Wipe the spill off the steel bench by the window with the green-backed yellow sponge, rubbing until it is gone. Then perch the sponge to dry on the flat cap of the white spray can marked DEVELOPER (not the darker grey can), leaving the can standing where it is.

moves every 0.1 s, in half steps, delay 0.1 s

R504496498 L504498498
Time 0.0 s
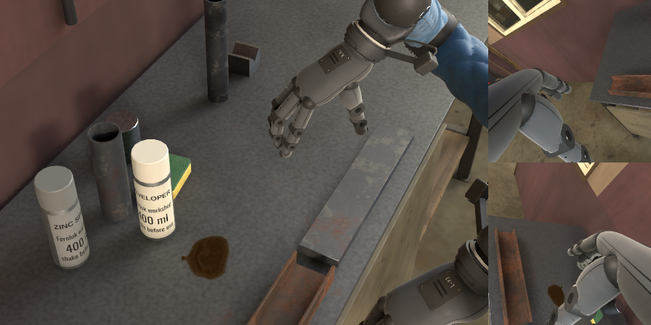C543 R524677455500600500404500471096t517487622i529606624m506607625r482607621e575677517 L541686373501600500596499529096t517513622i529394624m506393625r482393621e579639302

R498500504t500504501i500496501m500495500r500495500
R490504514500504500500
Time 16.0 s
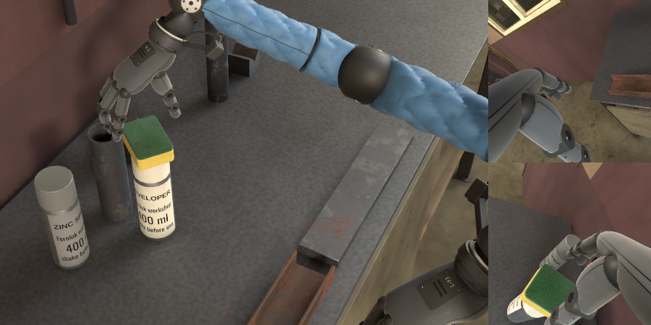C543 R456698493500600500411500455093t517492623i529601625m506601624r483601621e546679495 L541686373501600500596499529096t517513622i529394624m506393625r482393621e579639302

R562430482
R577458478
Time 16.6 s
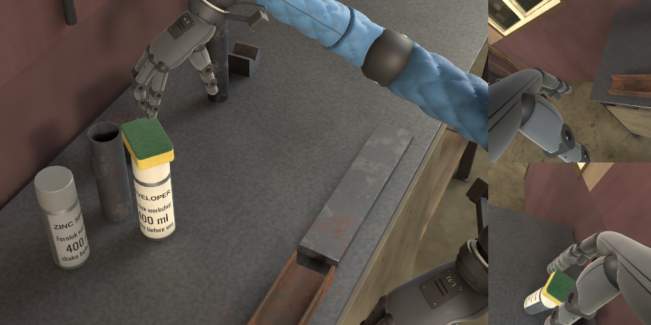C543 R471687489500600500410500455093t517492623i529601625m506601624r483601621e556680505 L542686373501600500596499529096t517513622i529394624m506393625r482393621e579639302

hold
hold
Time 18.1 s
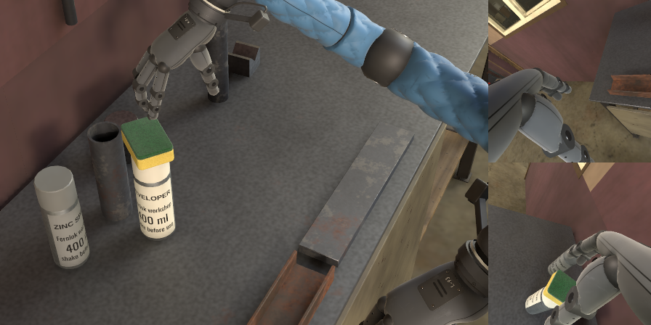C543 R471687489500600500411500455093t517492623i529601625m506601624r483601621e556680505 L541686373501600500596499529096t517513622i529394624m506393625r482393621e579639302

done
